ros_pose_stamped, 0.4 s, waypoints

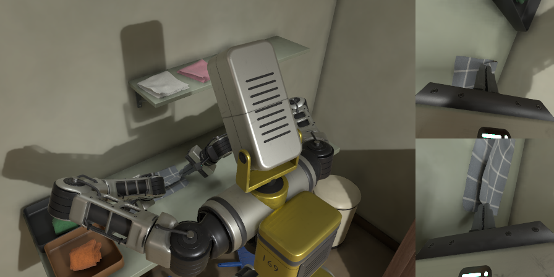R 480 -74 40, 56 45 -70, 61 35 71, 2. L 504 151 41, 71 15 -69, 70 2 72, 2. Base. Camera -303 468 917, 61 -52 -60, -65 -76 0
right_pose: {position: {x: 0.4799, y: -0.0742, z: 0.0404}, orientation: {x: 0.444, y: 0.808, z: 0.357, w: 0.149}}
right_gripper: {position: 0.0019}
left_pose: {position: {x: 0.5036, y: 0.1509, z: 0.0407}, orientation: {x: 0.621, y: 0.678, z: 0.320, w: 0.228}}
left_gripper: {position: 0.0018}
base: {forward: 0.0000, left: 0.0000, turn_left: 0.000}

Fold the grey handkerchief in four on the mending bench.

right_pose: {position: {x: 0.4546, y: -0.0716, z: 0.0214}, orientation: {x: 0.412, y: 0.826, z: 0.350, w: 0.160}}
right_gripper: {position: 0.0053}
left_pose: {position: {x: 0.4779, y: 0.1531, z: 0.0214}, orientation: {x: 0.613, y: 0.691, z: 0.311, w: 0.224}}
left_gripper: {position: 0.0000}
